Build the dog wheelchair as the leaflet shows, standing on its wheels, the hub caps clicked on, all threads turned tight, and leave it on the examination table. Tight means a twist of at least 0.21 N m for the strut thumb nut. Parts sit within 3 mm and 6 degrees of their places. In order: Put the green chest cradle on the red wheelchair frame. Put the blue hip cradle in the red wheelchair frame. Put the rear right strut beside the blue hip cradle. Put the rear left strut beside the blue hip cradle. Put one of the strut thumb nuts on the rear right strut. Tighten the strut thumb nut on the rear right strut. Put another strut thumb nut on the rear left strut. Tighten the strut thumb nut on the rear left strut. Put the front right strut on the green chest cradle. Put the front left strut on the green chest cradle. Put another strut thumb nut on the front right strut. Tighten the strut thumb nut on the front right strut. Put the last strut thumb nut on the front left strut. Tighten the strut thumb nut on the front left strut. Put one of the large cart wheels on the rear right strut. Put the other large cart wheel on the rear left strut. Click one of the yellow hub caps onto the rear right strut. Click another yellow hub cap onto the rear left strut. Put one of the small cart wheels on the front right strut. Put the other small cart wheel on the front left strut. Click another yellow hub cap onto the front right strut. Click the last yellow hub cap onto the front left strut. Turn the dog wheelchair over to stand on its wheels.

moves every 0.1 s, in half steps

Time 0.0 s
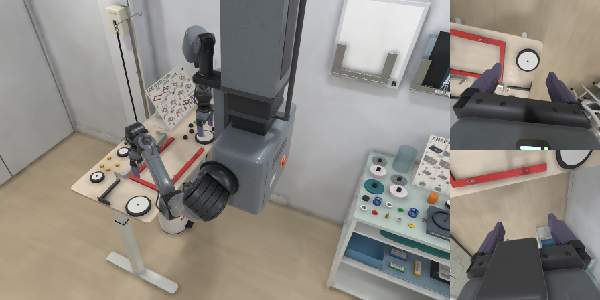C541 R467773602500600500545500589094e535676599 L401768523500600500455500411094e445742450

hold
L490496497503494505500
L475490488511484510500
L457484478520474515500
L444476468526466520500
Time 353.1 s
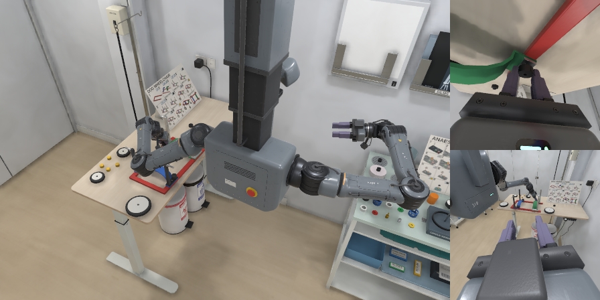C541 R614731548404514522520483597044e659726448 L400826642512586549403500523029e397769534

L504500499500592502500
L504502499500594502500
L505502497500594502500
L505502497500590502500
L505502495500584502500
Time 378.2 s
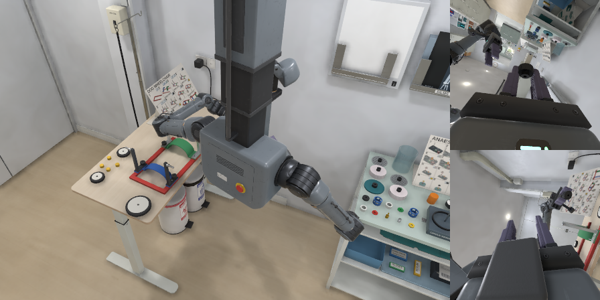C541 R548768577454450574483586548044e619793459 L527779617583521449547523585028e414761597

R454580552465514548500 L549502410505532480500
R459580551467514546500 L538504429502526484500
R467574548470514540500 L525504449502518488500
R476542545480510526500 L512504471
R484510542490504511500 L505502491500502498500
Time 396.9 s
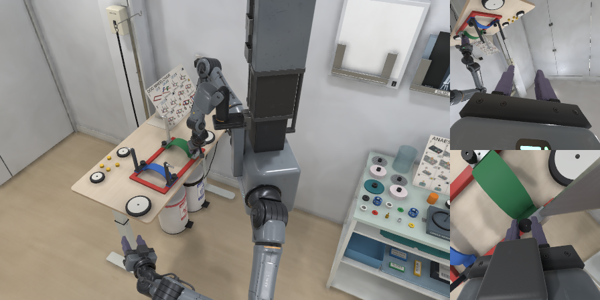C541 R447820615475587543586500550027e475687612 L409753421450516585419455462044e515765350

R500508502
R500508500
R500510498
R500512498
R502514498
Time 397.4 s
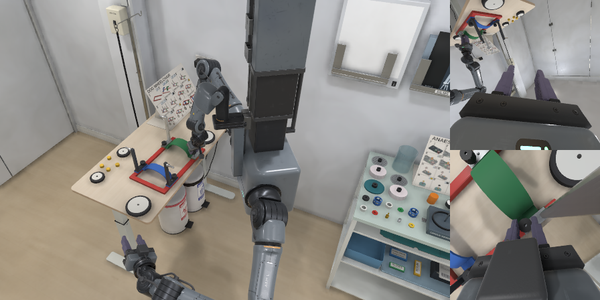C541 R446821616474586544586500550027e474690613 L409753421450516585419455462044e515765350

R505512497
hold
hold
R505502495
R505494497
R504492499
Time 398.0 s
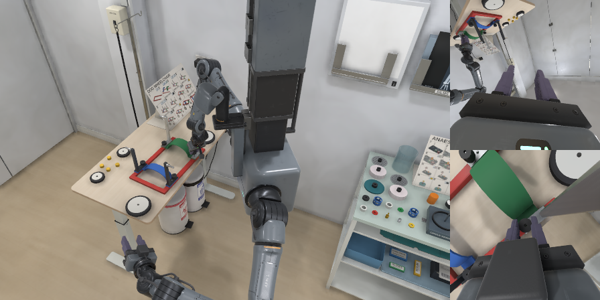C541 R447821615475587543586500550027e475689613 L409753421450516585419455462044e515765350

R500494500
hold
hold
R497502506513500508500
R492502513522498515500
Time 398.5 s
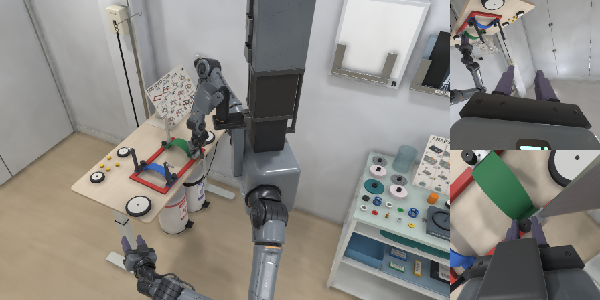C541 R447820616473584546586500550027e474690613 L409753421450516585419455462044e515765350

R495502507516498512500
hold
hold
hold
R500498500506500503500
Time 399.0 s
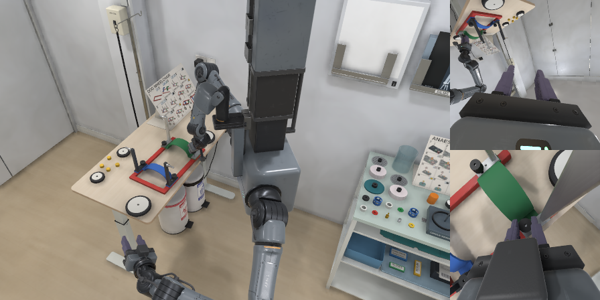C541 R446821617468579552586501551027e472694614 L409753421450516585419455462044e515765350

R500496498509500505500
hold
R500500500502500502500
hold
hold
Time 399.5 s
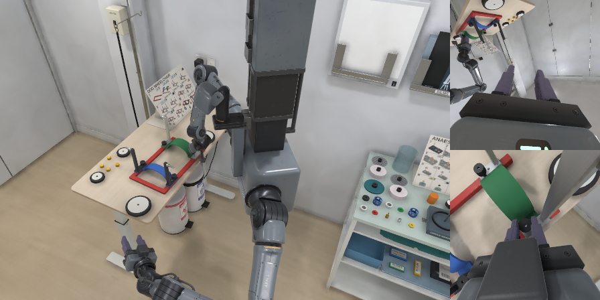C541 R446820616466576555586501551027e470697614 L409753421450516585419455462044e515765350

R502500498
R502502498
R502506498
R502508500
R500510500
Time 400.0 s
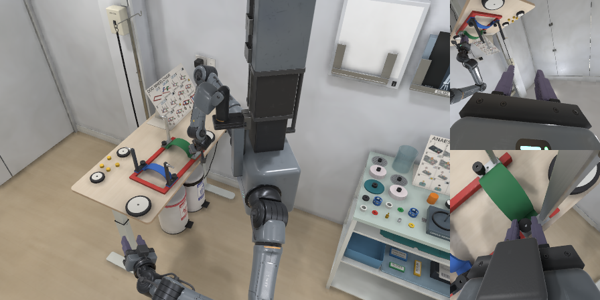C541 R447821616466576555586501551027e470698615 L409753421450516585419455462044e515765350

R500514500498500500500
hold
R502514498
R502514498
hold
R502512498
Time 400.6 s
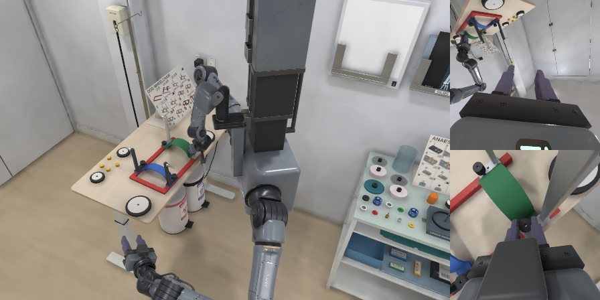C541 R446821616465576555586502551027e470699615 L409753421450516585419455462044e515765350

R502504498
R502496498
R502494498
hold
hold
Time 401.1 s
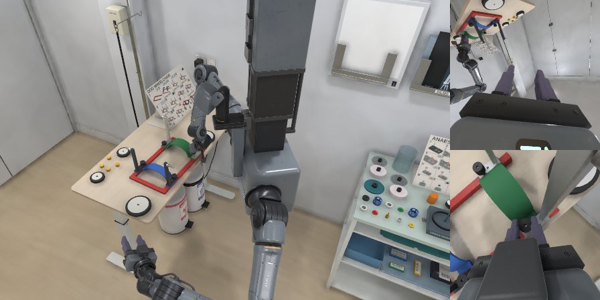C541 R447820616466576555586502551027e471697614 L409753421450516585419455462044e515765350

hold
R505498493506502503500
R506494485508500503500
R502496488506500503500
hold
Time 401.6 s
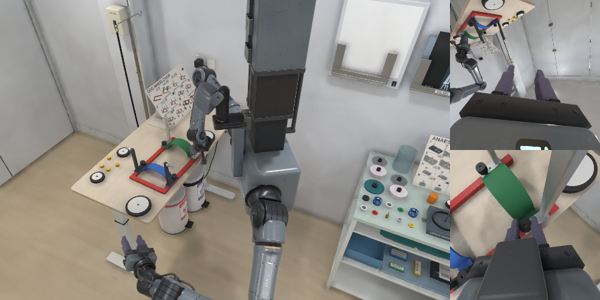C541 R447819614465574558586501551027e468702615 L409753421450516585419455462044e515765350

R500500502
hold
hold
R500500502
R499502504
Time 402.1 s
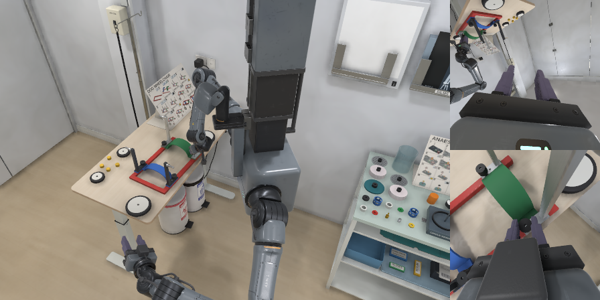C541 R447820614465573558586501551027e468702615 L409753421450516585419455462044e515765350

R499504504
R500508502
R500512500
R502514500
R502512500498500500500
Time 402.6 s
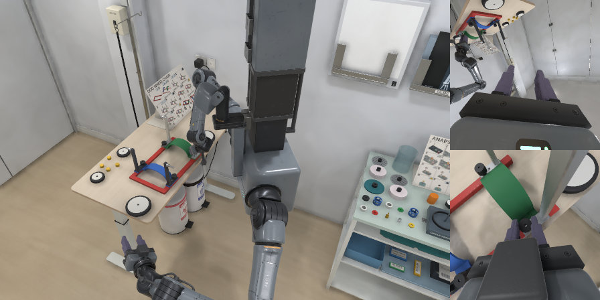C541 R447821615464573558586502551027e468704615 L409753421450516585419455462044e515765350

hold
hold
hold
R502500498
R502492498
R500490500
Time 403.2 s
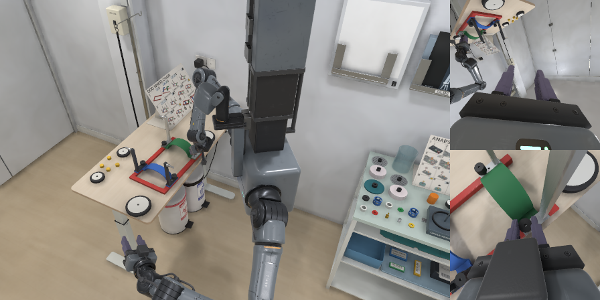C541 R447820614465574558586502551027e469702615 L409753421450516585419455462044e515765350

hold
hold
hold
R500500498
R501502496
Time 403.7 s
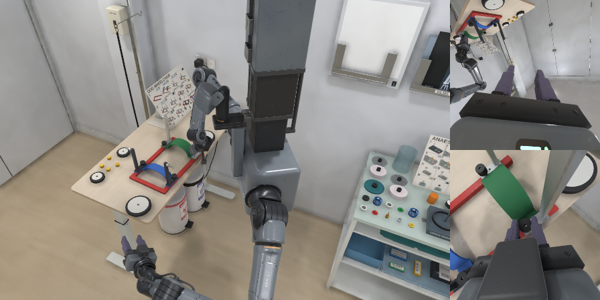C541 R447820614465574558586502551027e469701615 L409753421450516585419455462044e515765350

R501506496
R502508498502500500500
R500510500
R500512500
R500510500
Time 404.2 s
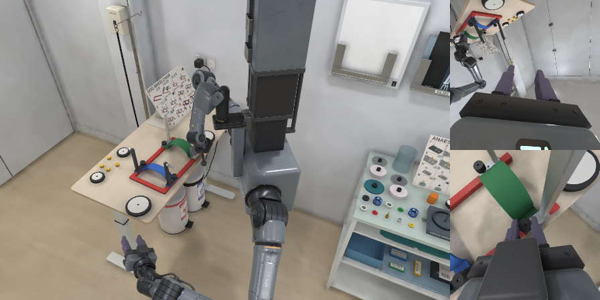C541 R447822614465573558586501551027e467705615 L409753421450516585419455462044e515765350

hold
hold
hold
R500508500
R500516500
R500514500
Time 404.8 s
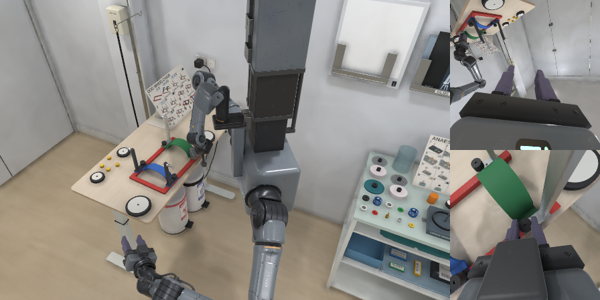C541 R447824614465573558586501551027e467708616 L409753421450516585419455462044e515765350

hold
hold
R500506498498500500510
hold
hold
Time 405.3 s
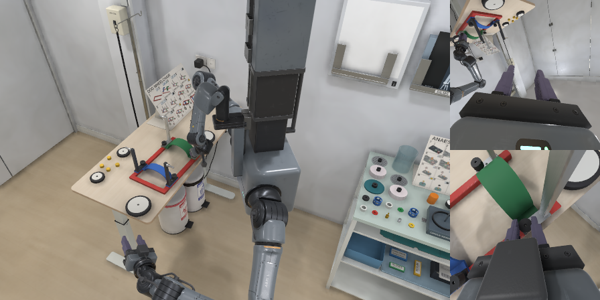C541 R447824614464573558586502551026e467708616 L409753421450516585419455462044e515765350

hold
hold
hold
hold
R502500498491500491500
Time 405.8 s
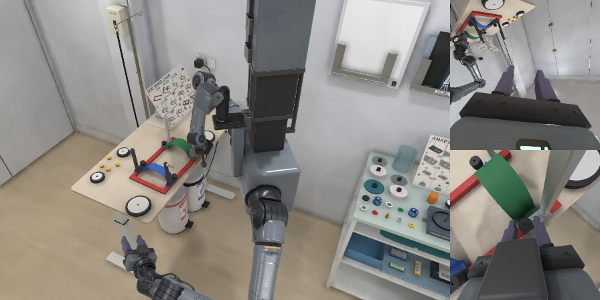C541 R447825614464573558586502551037e468708616 L409753421450516585419455462044e515765350

R502500498480500485500
R500496500476500485500
R503498496478500485500
R501500496485500490500
R500500498
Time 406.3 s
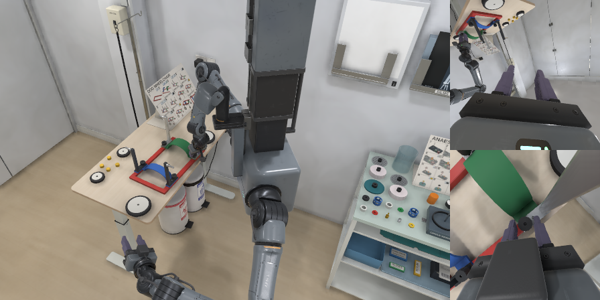C541 R448825613475586543586500551037e473693614 L409753421450516585419455462044e515765350

hold
hold
R500500500500500500488
hold
hold
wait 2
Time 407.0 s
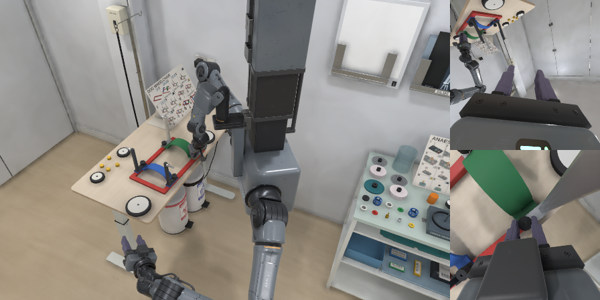C541 R448825613475587543586500551027e473693614 L409753421450516585419455462044e515765350

R500500502500500500495
hold
hold
R500500500500504500500
R500500502500520500500
R502500502500538500500
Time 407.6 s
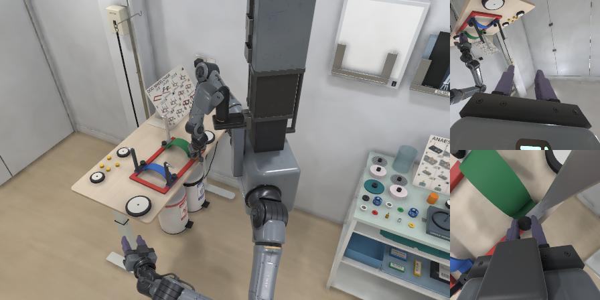C541 R448825613480587545591500541027e472694614 L409753421450516585419455462044e515765350

R504500503500550500500
R504500503500556500500e464524485
R506500503502564500500
R506500501502570500500
R508500501500576500500
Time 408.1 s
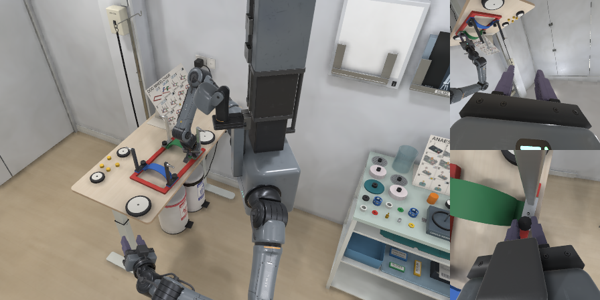C541 R449825613509587549598500482027e463700611 L409752421450516585419455462044e515765350

R508500501500582500500
R508500501502586500500
R506500499500588500500
R506500497500588500500e501516506
R505500497502584500500e500508502
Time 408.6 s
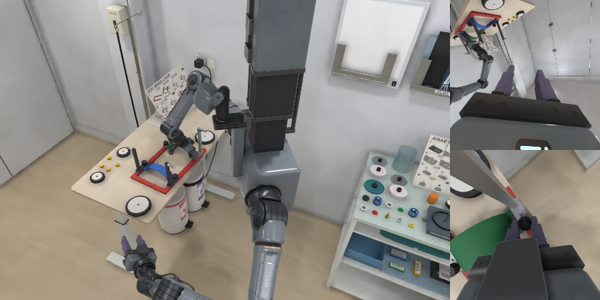C541 R450825613542587526553500415027e462705611 L409753421450516585419455462044e515765350

R503500496500578500500
R503500496500572500500
R501500496500564500500
R501500496500558500510e520510517
R501500496500552500500
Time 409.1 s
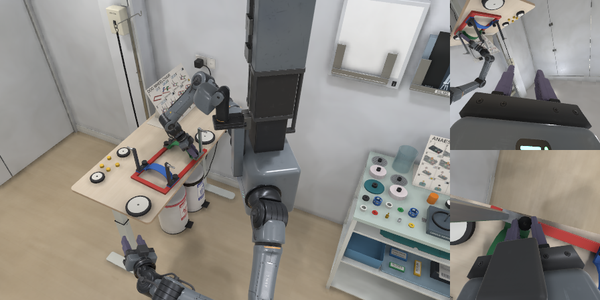C541 R451825612549587495491500400027e467709616 L409753421450516585419455462044e515765350

R499500496500544500500
R498500498500526500500
hold
hold
hold
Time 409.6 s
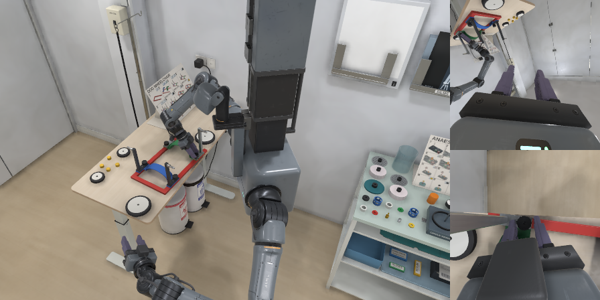C541 R450825611548587487475499403037e470711618 L409753421450516585419455462044e515765350

hold
hold
hold
R500500502500478500500
R502500502500454500500
R500500502500442500500
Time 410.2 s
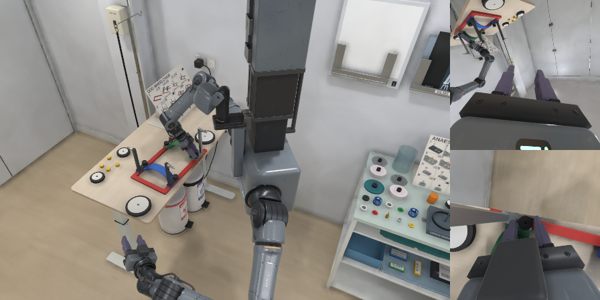C541 R451825612550587496492500400037e467709616 L409753421450516585419455462044e515765350

R499500504500434500500
R499500504500424500500
R499500506502418500500e476476472
R497500506500410500500
R497498506500404500500
